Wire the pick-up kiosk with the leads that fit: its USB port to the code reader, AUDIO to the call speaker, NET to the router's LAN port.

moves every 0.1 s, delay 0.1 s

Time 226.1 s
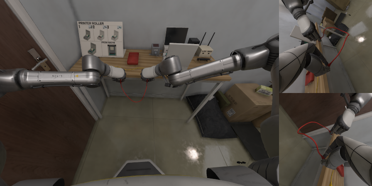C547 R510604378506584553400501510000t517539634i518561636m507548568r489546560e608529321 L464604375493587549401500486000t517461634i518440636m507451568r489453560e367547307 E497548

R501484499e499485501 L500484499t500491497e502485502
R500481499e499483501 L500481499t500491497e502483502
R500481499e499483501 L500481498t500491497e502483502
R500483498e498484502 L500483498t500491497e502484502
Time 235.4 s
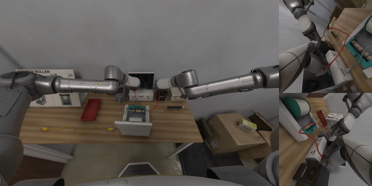C547 R534622369505586550400501509000t517539634i517561636m507548568r489546560e626539305 L489622369497591542400499495000t517460634i518440636m507451568r489453560e384562319 E497548

R517526494499499500500t505515495 L520524492498502499500t500492497
R516528495t505515495 L518525492498502499500t500492497
R514528496499500500500t505515495 L516524492498503500500t500492497
R509523496499500500500t505515495 L512520493498502500500t500491498
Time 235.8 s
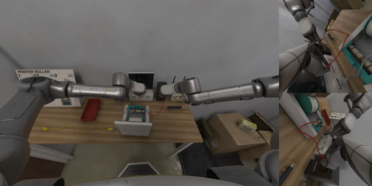C547 R541634367505587549400501508000t517539634i517561636m507548568r489546560e629547302 L497632366499592539400500498000t517461634i518440636m507451568r489453560e391571321 E497548

R505516497t505515495 L509514495t500491498
R502507497t505515495 L503507497499501499500t500491498
R500501498t505515495 L500501498t500491497
Rt505515495 Lt500492497i501509497
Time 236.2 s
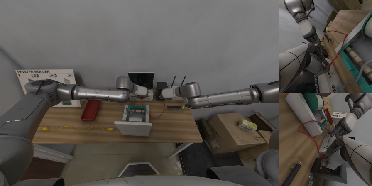C547 R543638366505587548400501508000t517539634i517561636m507548568r489546560e630551300 L500636365500593537400500500000t517460634i518440636m507451568r489453560e393573321 E497548

Rt505515495 Lt500492497
Rt505515495 L499499499t500492497
Rt505515495 Lt500491498
R499499498t505514495 L498499499t500491498
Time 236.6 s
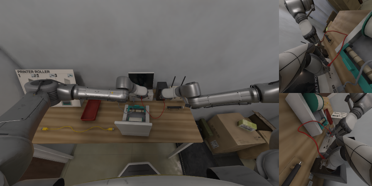C547 R543638366505587548400501508000t517539634i517561636m507548568r489546560e630551301 L500636365500593537400500500000t517461634i517440636m507451568r489453560e393573321 E497548

Rt505514495 Lt500491497
Rt505515495 Lt500491497
Rt505515495 Lt500492497
R499499499t505515495 Lt500492497
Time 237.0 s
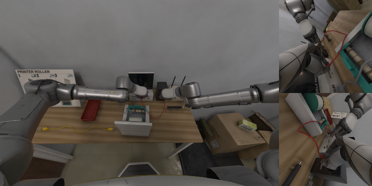C547 R543638366505587548400501508000t517539634i517560636m507548568r489546560e630551301 L500636365500593537400500500000t517460634i517440636m507451568r489453560e393573321 E497548

Rt505515495 Lt500492497
R498502499t505515495 L499502499t500491497
R498506499500499500500t505515495 L499507499t500491498
R498510499501498500500t505515495 L499512500t500491498
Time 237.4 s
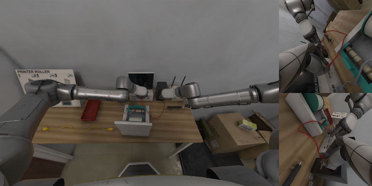C547 R542639366504587548400501508000t517539634i517560636m507548568r489546560e629552301 L500638365500593537400500500000t517460634i517440636m507451568r489453560e393574321 E497548

R499514500501497500500t505515495 L499515501500499500500t500491498
R499516501501498500500t505515495 L499516501t500491497
R498516502501498500500t504515495 L500517501499500500500t500491497
R498516503502498500500t504515495 L500518502t500491497
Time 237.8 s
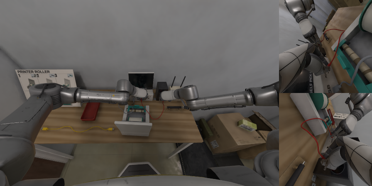C547 R542646367503587550400501504000t517539634i517560636m507548568r489546560e628558301 L500645366500593536400500499000t517460634i517440636m507451568r489453560e395578320 E497548

R499517503501498500500t504515495 L500516503t500492497
R500514503501499500500t504515495 L499513503500499500500t499492497
R499510502t504515495 L499509502t499492497
R499505501t504515495 L499505500t499491497
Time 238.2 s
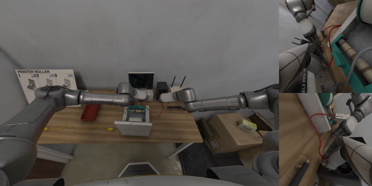C547 R542652369502586551400500502000t517539634i517560636m507548568r489546560e627563301 L500651367499594535400500498000t517460634i517440636m507451568r489453560e397582319 E497548

Rt504515495 Lt499491497
Rt504514495 Lt499491498
Rt504514495 Lt499491498
Rt504515495 Lt499491497
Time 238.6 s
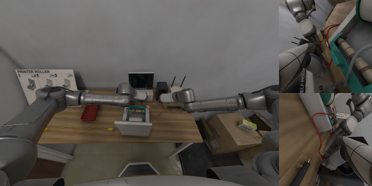C547 R542653369502586551400500503000t517539634i517560636m507548568r489546560e627564301 L500652368499593535400500498000t517460634i517440636m507451568r489453560e397582319 E497548

Rt504515495 L499499499502501500500t499491497
L498499499504501500500t499492497
L498499499506501500500t499492497
L498499499507501500500t499492497
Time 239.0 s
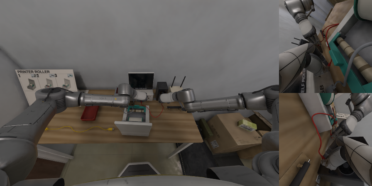C547 R542653369502586551400500503000t517539634i517560636m507548568r489546560e627564301 L500651368500592540400500500000t517460634i517441636m507451568r489453560e396584318 E497548

L499500498507502500500t499492497
L499500498506502500500t499491498i502509497
L499500498504501500500t500494498i501506497
L499499499t500492498i501508497e501499501
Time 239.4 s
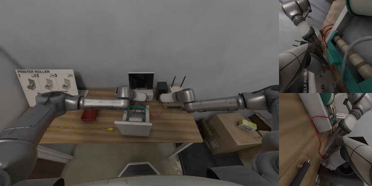C547 R542653369502586551400500503000t517539634i517560636m507548568r489546560e627564301 L499652368501588547400500502000t517457633i518445634m507451568r489453560e395588316 E497548

Lt500501501i500500501m500502512r500504511
Lt500499501
Lt500498501i500501501
R499499499500499500500 Lt500499500
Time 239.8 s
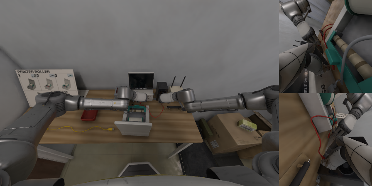C547 R542653369502586551400500503000t517539634i517560636m507548568r489546560e627564301 L499652368501588548400500502000t517457635i518443636m507453579r489457571e395587316 E497548

R500499500500498500500 Lt501492497i502510497m500500499r500500499
R500499500499498500500 Lt502484494i503518493m500500496r500500497
R500500500499498500500 Lt502479492i503521491r500500497
R499499500500498500500 Lt502480492i503520491m500500497r500500497
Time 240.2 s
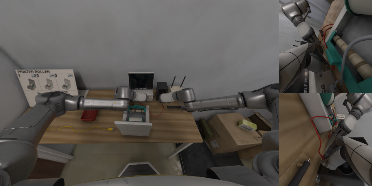C547 R542653369500587550400500500000t517539634i517560636m507548568r489546560e627563303 L499652368501588548400500502000t517456634i518445635m507453576r489457569e395587316 E497548

Lt502480492m500500497r500500497
Lt502481492m500500497r500500497
Lt502481492i502520491m500500497r500500497
Lt502481492m500500497r500499497
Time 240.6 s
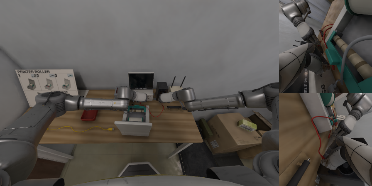C547 R542653370499586550400500499000t517539634i517560636m507548568r489546560e626562303 L499652368501588548400500502000t518456634i519446635m507453573r489457565e395587316 E497548

R500499499 Lt502481492m500500497r500499497
R500499500 Lt502481492m500500497
Lt502481492m500499497r500499498
R499499500 Lt502481492
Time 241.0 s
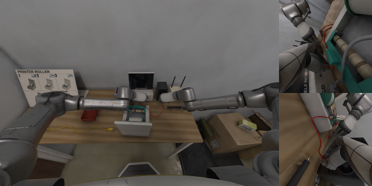C547 R542653370500586550400500499000t517539634i517560636m507548568r489546560e626562303 L499652368501588548400500502000t518456634i519446635m507452569r489456562e395587316 E497548

R499499500 Lt502481492r500499499
R499499500 Lt502481492r500498499
Lt502481492
Lt502481492
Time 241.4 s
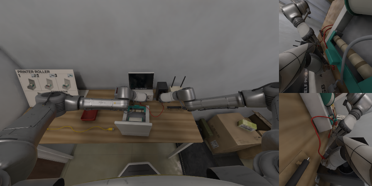C547 R542653370500586550400500499000t517539634i517560636m507548568r489546560e626562303 L499652368501588548400500502000t518456634i519446635m507452568r489453560e395587316 E497548

Lt502481492
Lt502481492
R499499500 Lt502481492
R499499501 Lt502481492
Lt502481492
Rt503514495i503483493 Lt502481492
R499499500 Lt502481492
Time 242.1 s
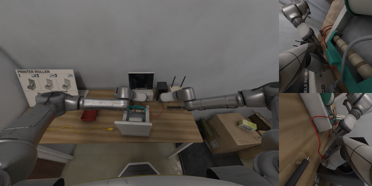C547 R542653371500586550400500499000t517539634i517560636m507548568r489546560e626562304 L499652368501588548400500502000t518456634i519446635m507452568r489453560e395587316 E497548

Lt502481492
Lt502481492
Lt502481492
Lt502481492
Lt502481492
R499499501 Lt502481492
R499499502 Lt502481492
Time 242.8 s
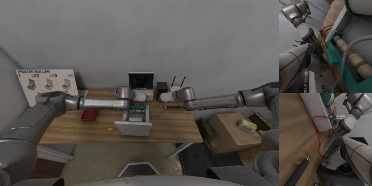C547 R542653371500586550400500499000t517538634i517560635m507548568r489546560e626562304 L499652368501588548400500502000t518456634i519446635m507452568r489453560e395587316 E497548

R499499502 Lt502481492
R499499503 Lt502481492
Lt502481492
Lt502481492
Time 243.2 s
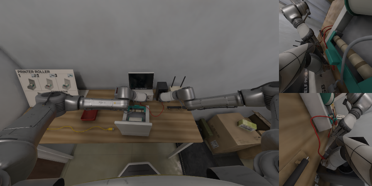C547 R542653372499587550400500499000t517538634i517559635m507548568r489546560e625562304 L499652368501588548400500502000t518456634i519446635m507452568r489453560e395587316 E497548

Lt502481492
Lt502481492
Lt502481492
R499498502 Lt502481492
R499498503 Lt502481492
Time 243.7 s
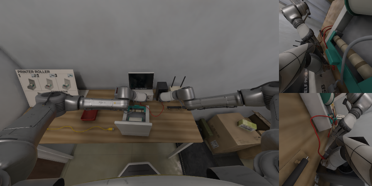C547 R542653372499587550400500499000t517538634i517559635m507548568r489546560e625562304 L499652368501588548400500502000t518456634i519446635m507452568r489453560e395587316 E497548

Lt502481492
R499499504 Lt502481492
R500499505 Lt502481492
Lt502481492
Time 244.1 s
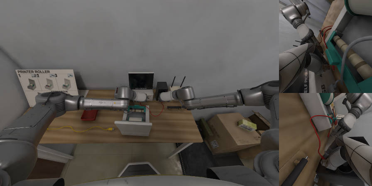C547 R542653373499587550400500499000t517538634i517559635m507548568r489546560e625561305 L499652368501588548400500502000t518456634i519446635m507452568r489453560e395587316 E497548

R500499504 Lt502481492
Lt502481492
Lt502481492
Lt502481492
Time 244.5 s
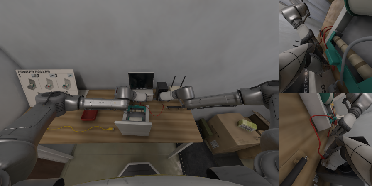C547 R542653373499587550400500499000t517538634i517559635m507548568r489546560e625561306 L499652368501588548400500502000t518456634i519446635m507452568r489453560e395587317 E497548

Lt502481492
R500498501 Lt502481492
R499498500 Lt502481492
R499499500 Lt502481492
Lt502481492
Lt502481492
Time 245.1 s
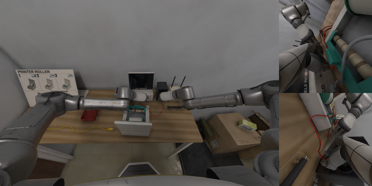C547 R542653372499587550400500499000t517538634i517559635m507548568r489546560e625561305 L499652368501588548400500502000t518456634i519446635m507452568r489453560e395587316 E497548

Lt502481492
Lt502481492
Rt503524492i504477490m500500501 Lt502481492
Rt505530488i506472486 Lt502481492
Rt504530487i505471485 Lt502481492
Rt504529487i505470484m500500499 Lt502481492
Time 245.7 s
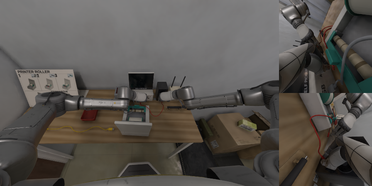C547 R542653372500587550400500499000t517539634i518560635m507548568r489546560e625561305 L499652368501588548400500502000t518456634i519446635m507452568r489453560e395587316 E497548

Rt504529487 Lt502481492
Rt504529487 Lt502481492
Rt504529487 Lt502481492
Rt504529487 Lt502481492
Rt504529487 Lt502481492
R499499501t504529487 Lt502481492
R499499502t504529487 Lt502481492
R499499504t504529487 Lt502481492
R499499505t504529487 Lt502481492
R500499505t504529487 Lt502481492
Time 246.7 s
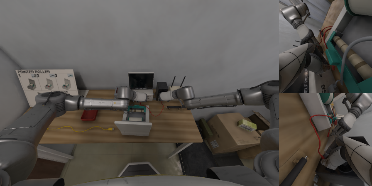C547 R542653373499587550400500499000t517540634i518560635m507548567r489546560e625561306 L499652368501588548400500502000t518456634i519446635m507452568r489453560e395587317 E497548

R500499506t504529487 Lt502481492
Rt504529487 Lt502481492
Rt504529487 Lt502481492
Rt504529487 Lt502481492
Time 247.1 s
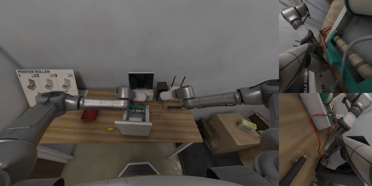C547 R542653374499587550400500499000t517540634i518560635m507548567r489546560e624561306 L499652368501588548400500502000t518456634i519446635m507452568r489453560e395587316 E497548

Rt504529487 Lt502481492
Rt504529487 Lt502481492
R500499503t504529487 Lt502481492
R500499504t504529487 Lt502481492
R499499505t504528487 Lt502481492
Rt504528487 Lt502481492
Rt504529487 Lt502481492
Rt504529488 Lt502481492
Rt504529488 Lt502481492
R500499503 Lt502481492
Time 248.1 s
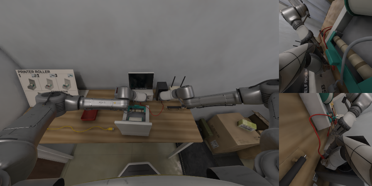C547 R542653374499587550400500499000t517539634i518559635m507548567r489546560e624561307 L499652369501588548400500502000t518456634i519446635m507452568r489453560e395587317 E497548

R500499501 Lt502481492
R500499499 Lt502481492
R499499498 Lt502481492
R499499497 Lt502481492
Lt502481492
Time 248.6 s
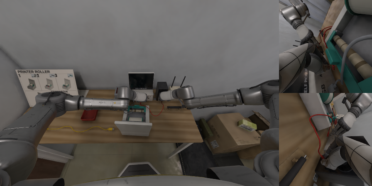C547 R542653373500587550400500499000t517539634i518559635m507548567r489546560e625561305 L499652368501588548400500502000t518456634i519446635m507452568r489453560e395587316 E497548

Rt505530487 Lt502481492
Lt502481492
Lt502481492
Rt502515495i502484494 Lt502481492
Rt500499500i500499500 Lt502481492
R499499499i500501500 Lt502481492
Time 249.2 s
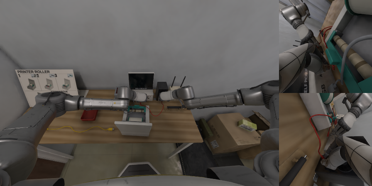C547 R542653373500586550400500499000t517539634i517560636m507548567r489546560e625561305 L499652368501588548400500502000t518456634i519446635m507452568r489453560e395587316 E497548

Lt502481492
Rt500500499i500500499 Lt502481492
Ri500501500 Lt502481492
Rt499496500i500505500m500500501 Lt502481492
Rt498492500i499510499m500500502r500498505 Lt502481492
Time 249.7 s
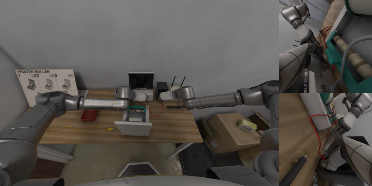C547 R542653373500586550400500499004t516536634i518563636m507548568r489546560e625561305 L499652368501588548400500502000t518456634i519446635m507452568r489453560e395587316 E497548

Rt498490500i499511499m500499507r500497507 Lt502481492
Rt499494500i499507500m500499505r500497507 Lt502481492
R500499499t500498500m500499508r500499506 Lt502481492
Lt502481492
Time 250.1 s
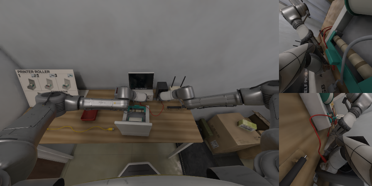C547 R542653373500586550400500499017t515527634i516574635m507547574r489543569e625561305 L499652368501588548400500502000t518456634i519446635m507452568r489453560e395587316 E497548

Rm500500505 Lt502481492i503519491
R499497498r500500501 L499499499497501501500t501488495i502511495m500500503r500501502
R499493498m500500502 L498500498494501502500t499503499i499496499m500501506r500503507
R499490497 L497499498491502502500t498512500i498486500m500503509r500502506
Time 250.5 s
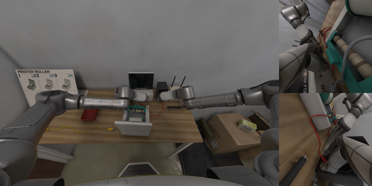C547 R542652373500586550400500499017t515527634i516574635m507547579r489543571e625560305 L499652368500590544400498503000t518456633i519444635m507452571r489455563e396584318 E497548

R499488496 L497499498488503502500t498513501i498484501m500501508r500502508
R499488495 L497498498487503503500i498489501m500500506
R500489494 L497499498487503503500m500500502
R500491495 L498499498490503502500m499500501
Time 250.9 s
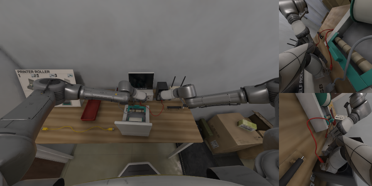C547 R542647371500586550400500499017t515527634i516574635m507546580r489543571e627556304 L498652367498596528400495508011t515469634i516430636m507453580r489457571e400570325 E497548

R499493496 L498498498493502502500t500501500r500500501
L498498497496501501500
hold
L499499499
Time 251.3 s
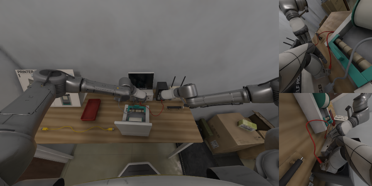C547 R542646371500586550400500499017t515527634i516574635m507546580r489543571e627555304 L498652366497598521401495510012t515469634i516430636m506453580r489457571e402565327 E497548

hold
L500500499
L499503499500499500500
L499506499500498500500
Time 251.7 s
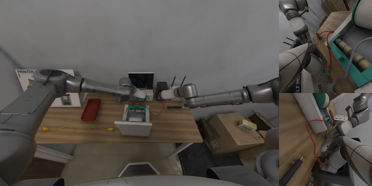C547 R542646371500586550400500499017t515527634i516574635m507546580r489543571e627555304 L498653366497598521401494509012t515469634i516430636m506453580r489457572e402565327 E497548

L498508500500497499500
L498510500500497499500
L499509500
L499506500500498500500
